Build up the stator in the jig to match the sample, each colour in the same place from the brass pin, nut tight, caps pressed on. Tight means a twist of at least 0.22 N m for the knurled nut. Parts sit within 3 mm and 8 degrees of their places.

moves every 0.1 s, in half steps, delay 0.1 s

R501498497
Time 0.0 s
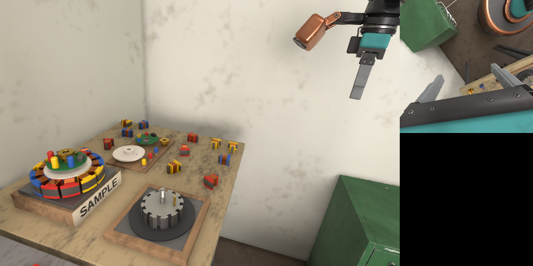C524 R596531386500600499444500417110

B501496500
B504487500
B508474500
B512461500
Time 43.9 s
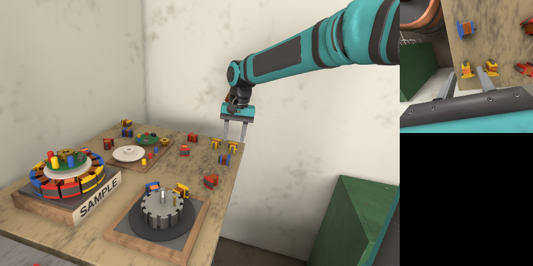C524 R536591435499600500402499517048

R500522500500502500500
R501530502
R502532499
R502528499
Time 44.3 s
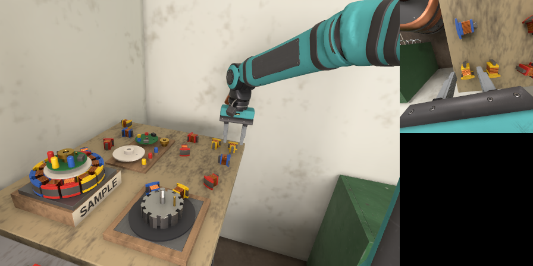C524 R536595435499600500402499518048

R501520497
R501512497
hold
R499502498
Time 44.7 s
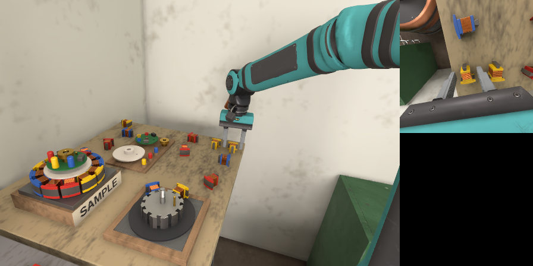C524 R536598435499600500402499518048

hold
R499498498502500499460
R501498497502500499460
R501496497502500499467
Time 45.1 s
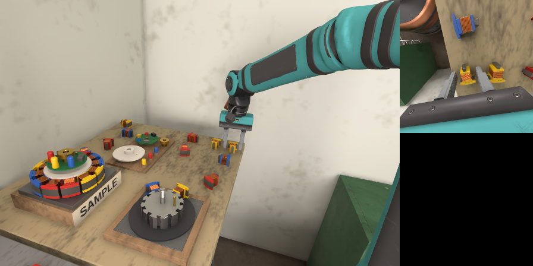C524 R536599435499600500402499518023

R501498497500500500500
hold
hold
R501484497
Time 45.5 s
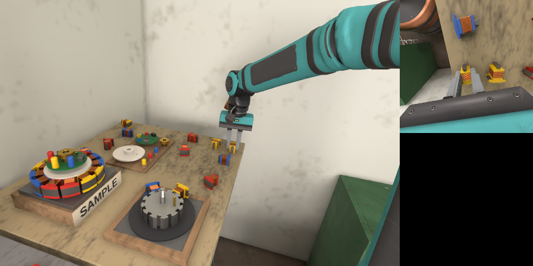C524 R536599435499600500402499518021

R501470497
R499446498
R498428494500496500500
R487422479500484500500
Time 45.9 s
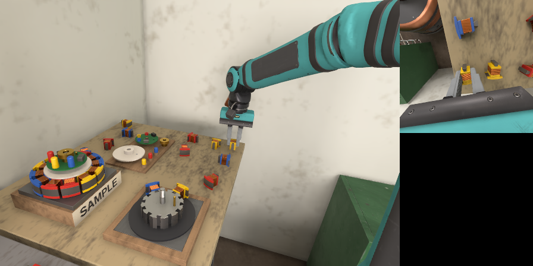C524 R536593435499600500402499518021

R476428460500468500500
R465446445500458500500
R461464438500452500500
R460476436500450500500
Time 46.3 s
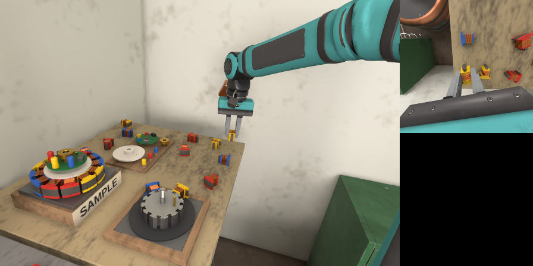C524 R532584429500600500400500499021

R459480434500450500500
R459482434500450500500
R459482434498450501500
R460482436498450501500
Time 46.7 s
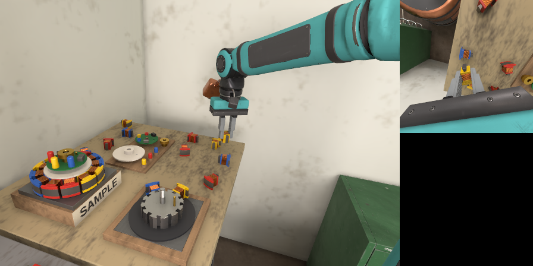C524 R525581419500600500404500472021

R460482436499450503500
R460482436501450502500
R460482436501450502500
R460484436500450500500
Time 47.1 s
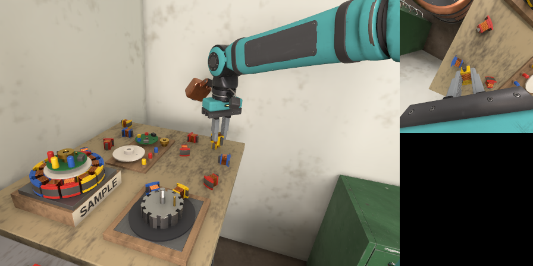C524 R519579409500600500415500447021

R461484438498450501500
R460484436498450501500
R460482436498450501500
R460484436498450501500
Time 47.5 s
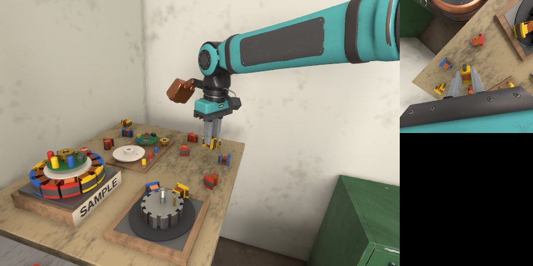C524 R512577400500600500433500426021

R462484436500450500500
R462484436501450502500
R460482436499450503500
R461482438498450501500
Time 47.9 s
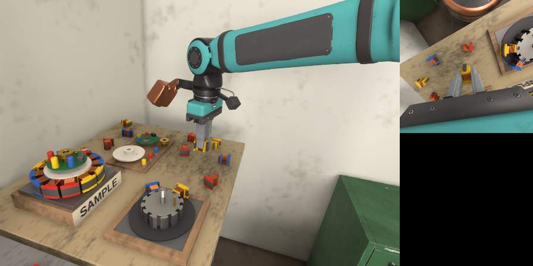C524 R506574390500600500456500410021

R461482438498450501500
R462484437498450501500
R464486435498450501500
R464488437498450501500
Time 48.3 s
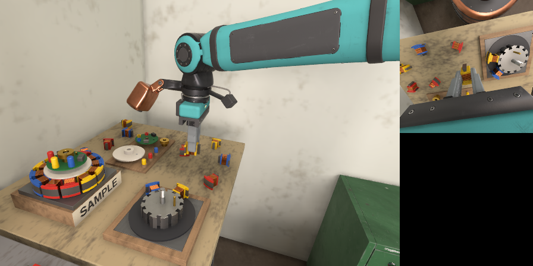C524 R500572381500600500482500402021

R466490436500450500500
R466492436500450500500
R468492435498450501500
R470494434498450501500
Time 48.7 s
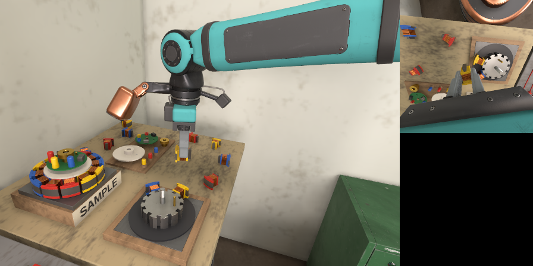C524 R494571371501600500510500400021

R471496436498450501500
R472498436498450501500
R471498436498450501500
R470498434498450501500
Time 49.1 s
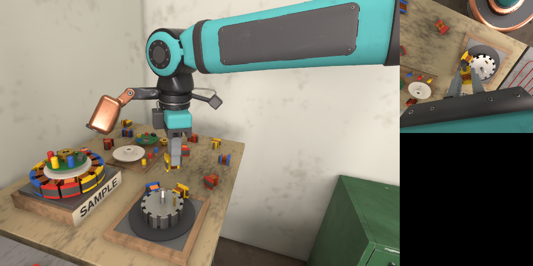C524 R489571361501600500536499407021

R470498434499450503500
R470498434501450502500
R472500436500450500500
R472506436500448500500
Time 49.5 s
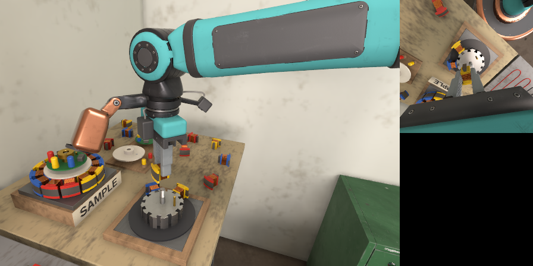C524 R484571350501600500563500422021

R473516437498450501500
R477528442498454501500
R482538449498460501500
R486544460498470501500
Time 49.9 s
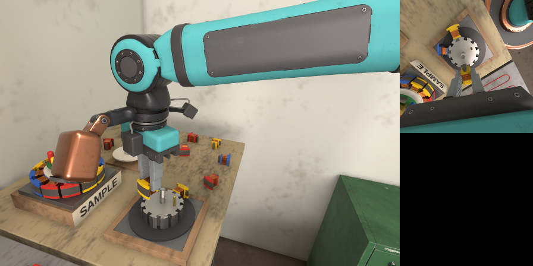C524 R480575342501600500579500438021

R490544469498478501500
R493538481
R496530489500494500500
R497520493
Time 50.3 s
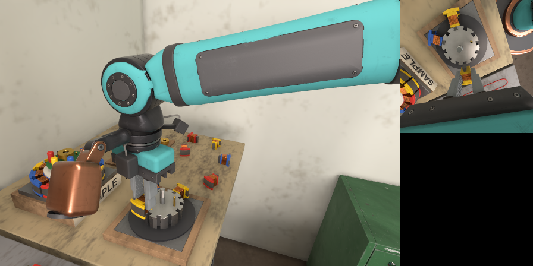C524 R479582338501600500584499446021

R499512496
hold
R502502499
R502500499
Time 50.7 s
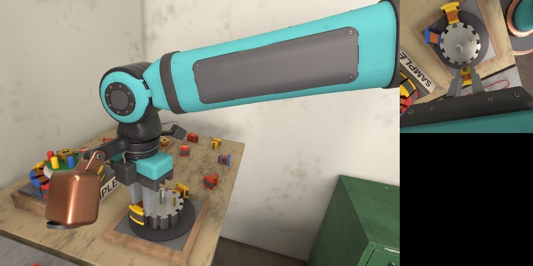C524 R478584338501600500584499446021

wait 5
R503498501
hold
hold
hold
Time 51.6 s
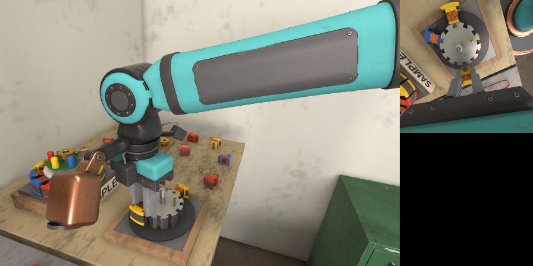C524 R478584338501600500584499446021

R503498501
R501500502
R501502502
R503502501
R502502499
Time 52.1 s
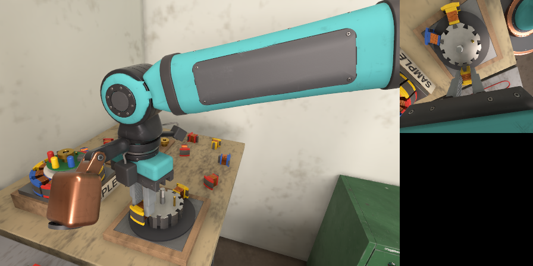C524 R478585338501600500584499446021

R502502499
R502504499
R502506499
R502506499
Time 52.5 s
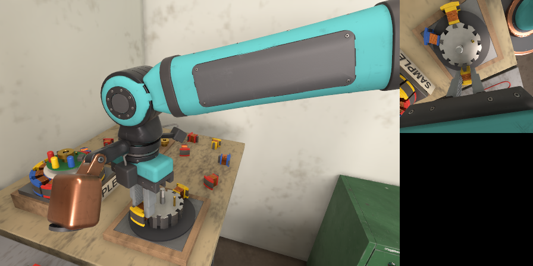C524 R478585338501600500584499446021

R502504499
R502504499
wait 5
R502502499
hold
R501502497
hold
hold
hold
hold
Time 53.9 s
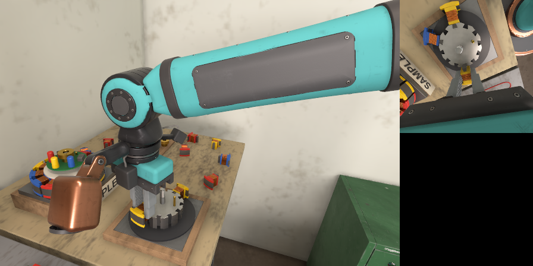C524 R478586338501600500584499446021

hold
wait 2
R502500499
R502504499
R502510499
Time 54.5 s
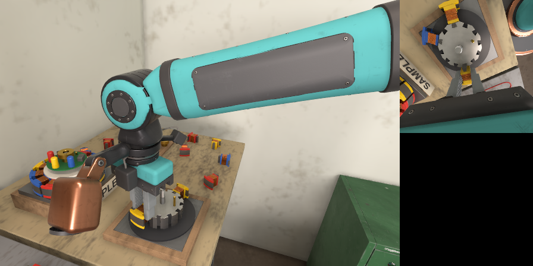C524 R478587338501600500584499446021

R502514499
R502518499
R502520499
R502520499
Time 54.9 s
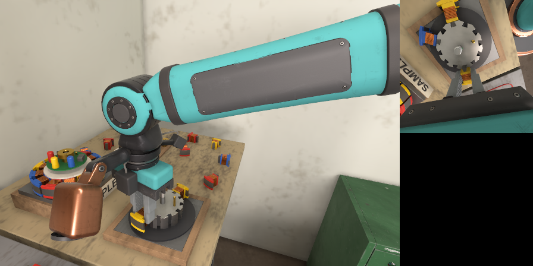C524 R478590338501600500584499446021

R502518499
R502514499
R502510499
R502506499
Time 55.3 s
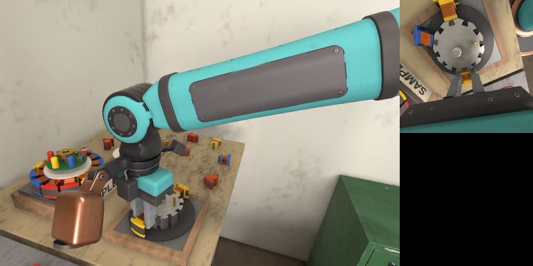C524 R478593338501600500584499446021

hold
R502500499
hold
hold
R502498499500500500517
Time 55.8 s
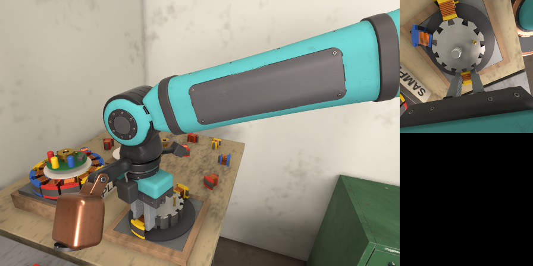C524 R478593338501600500584499446021

hold
hold
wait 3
R502488499
R502472499
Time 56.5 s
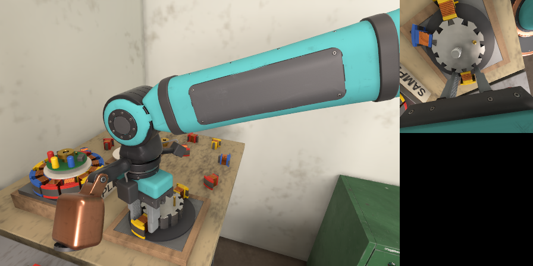C524 R478593338501600500584499446038

R502450499
R500432504500498500504
R490418519500492500500
R479414539500484500500
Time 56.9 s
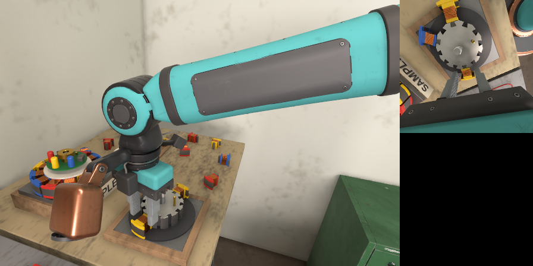C524 R478584339501600500585499447042

R464432566500474500500
R451456588500464500500
R443478602500458500500
R440488610500454500500
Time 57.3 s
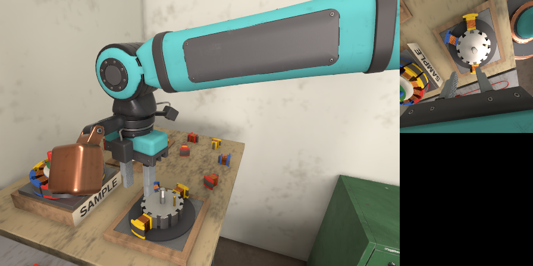C524 R472576348500600500591499460042

R439492612500454500500
R439492612502454499504
R439494612502454499500
R438494610503454501500
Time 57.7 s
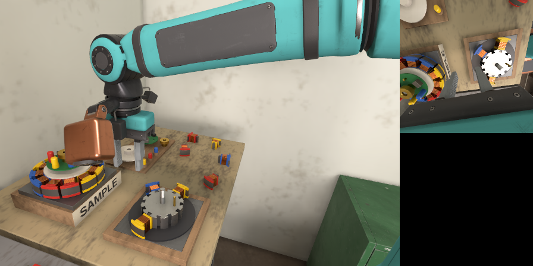C524 R462575366501600499599499484046

R433494608503454501500
R428496606501454502500
R421498600502456499500
R412500593502456499500
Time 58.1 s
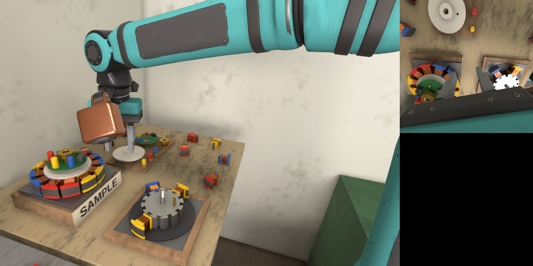C524 R451574382500600500600500509046

R404502585502458499500
R398504579500458500505
R394506574500458500500
R393508572501460502500
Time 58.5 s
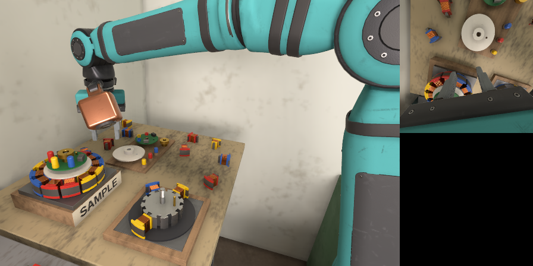C524 R436575396501600500595499532051

R394514570501460502497
R399522566501464502500
R420540553503472501500
R443556540503482501500
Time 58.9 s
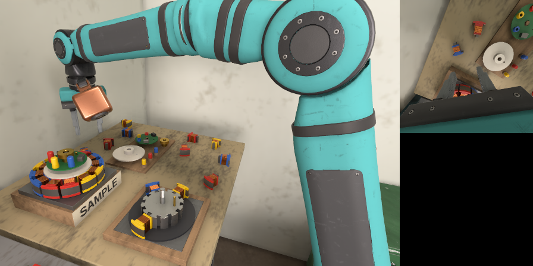C524 R420577407501600500586500551048

R468560523
R484556513500496500500
R492544507
R498532505
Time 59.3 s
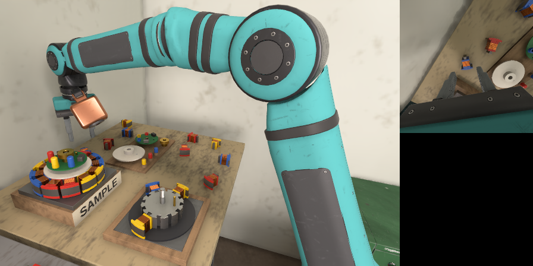C524 R414586411501600500583499556048

R499520503
R501510502
R500504500
R500502500
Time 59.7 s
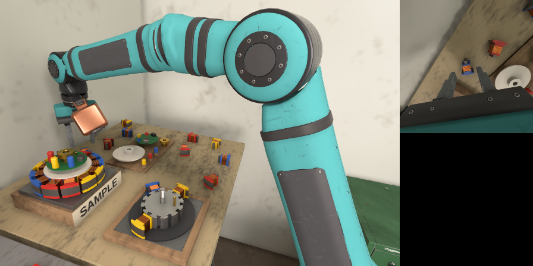C524 R413590411501600500583499556048

hold
hold
R502498499
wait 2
R503502501
R503510501
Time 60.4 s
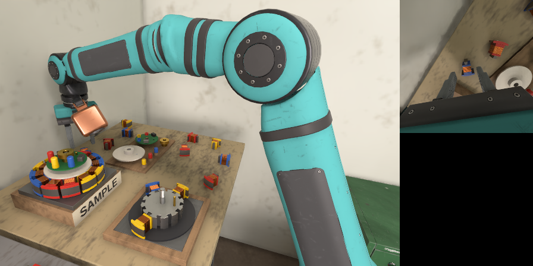C524 R413591412501600500583499556048

R505520502
R504528500500502500500
R504530500
R502526499
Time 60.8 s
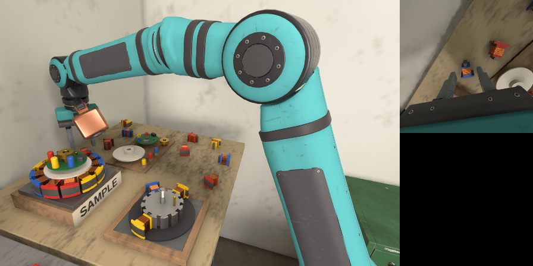C524 R414594412501600500583499556048

R500518500
R502510499
R502504499
hold
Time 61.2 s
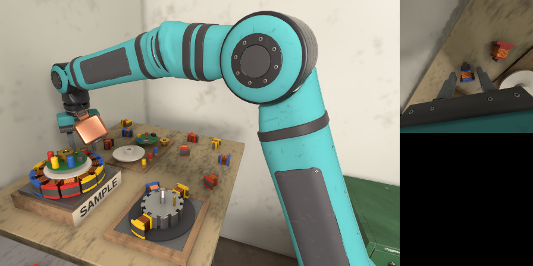C524 R414598412501600500583499555048

R502500499
R502498499501500502460
R502498499501500502460
R502498499500500500463
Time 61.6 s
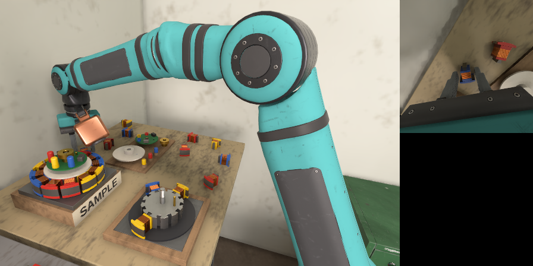C524 R414598412500600500583500555021

R502498499500500500500
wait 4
R502486499
R502470499
R502448499
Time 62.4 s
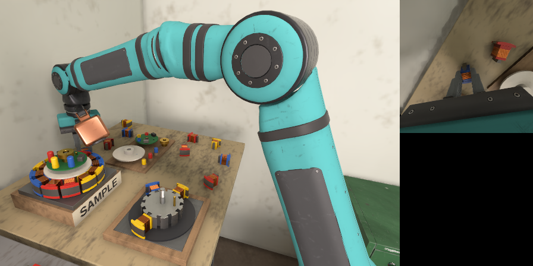C524 R414597412500600500583499555021

R503428497
R509406494
R518394486
R545402472
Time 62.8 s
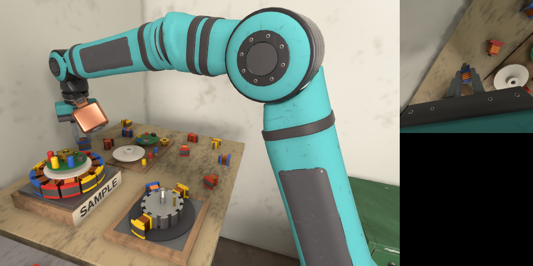C524 R415584411500600500583499555021

R572424454500502500500
R596448443
R608466436500504500500
R611476433
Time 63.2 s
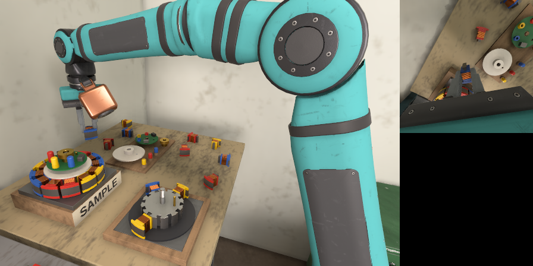C524 R427575404500600500584500555021

R614480429500504500500
R613482427499504498500
R610484424499504498500
R604486420
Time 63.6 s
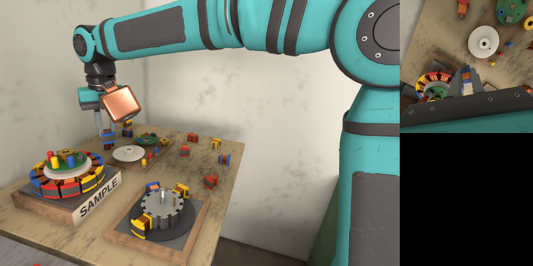C524 R446572391500600501585499553021

R600490415500504500500
R595492409
R591494404500504500500
R588496401
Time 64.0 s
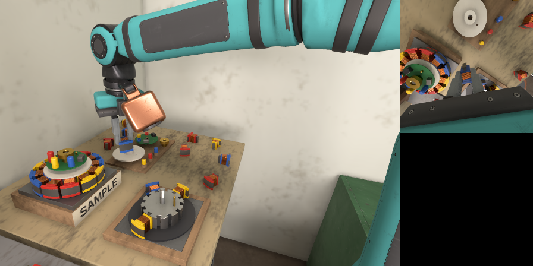C524 R461571377500600501586499551021

R585496400
R584496398497502499500
R584494396497504499500
R584496396
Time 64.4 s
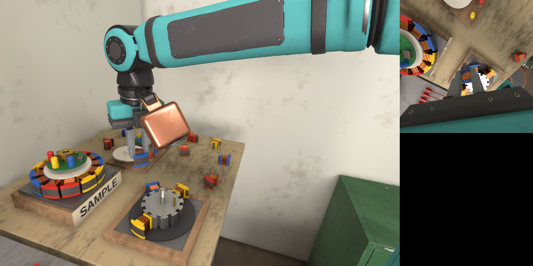C524 R474571361500600501587499550021

R584496396500504500500
R583502399
R581510401500504500500
R571524414
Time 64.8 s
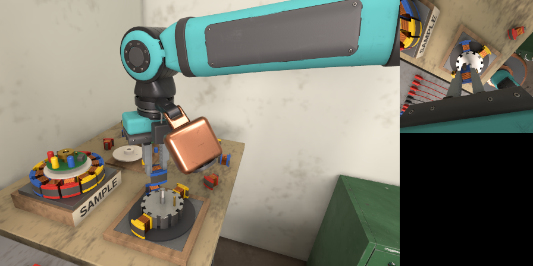C524 R485571348500600501588499548021

R559538432497504499500
R539546452498504501500
R524546469
R510540483
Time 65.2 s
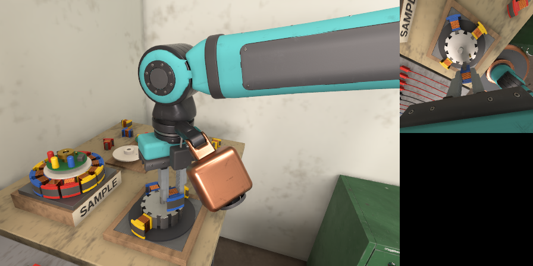C524 R492578339500600501589499546021

R505530490
R500518496
R501510497
R501504497
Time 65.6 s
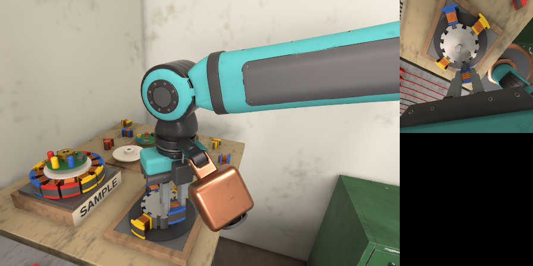C524 R493582337500600500589500546021

hold
hold
R502498499
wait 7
R499500498
R499502498
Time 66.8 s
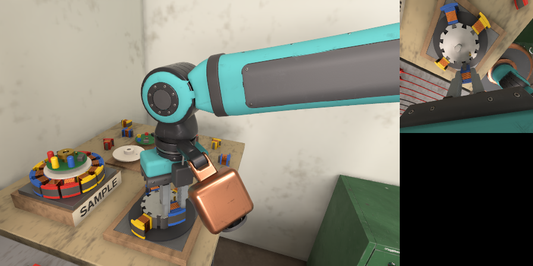C524 R493583337500600500589500546021

R497504499
R497504499
R499504498
R499504498
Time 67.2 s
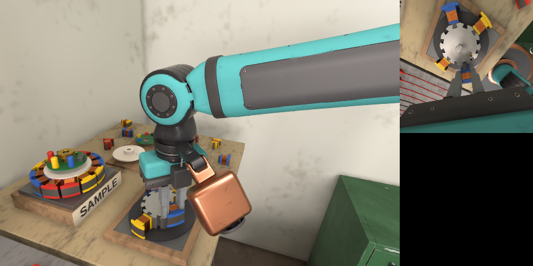C524 R492584337500600500589500546021

hold
R502504499
R502504499
R502506499
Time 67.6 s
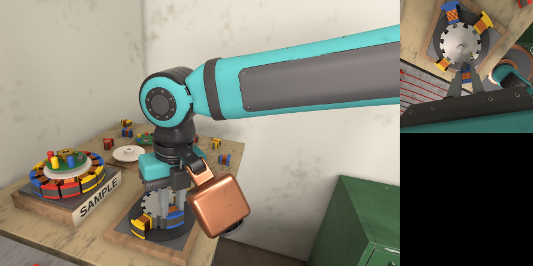C524 R492585337500600500589500546021

hold
hold
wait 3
R502502499
R502506499
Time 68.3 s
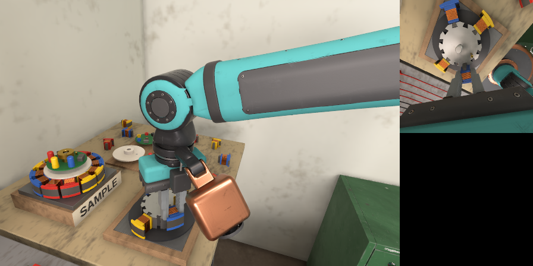C524 R492585337500600500589500546021

R502510499
R502516499
R502518499
R502520499
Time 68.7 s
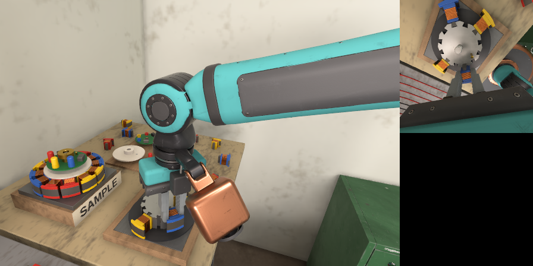C524 R492588337500600500589500546021

R502518499
R502516499
R502514499
R499510498
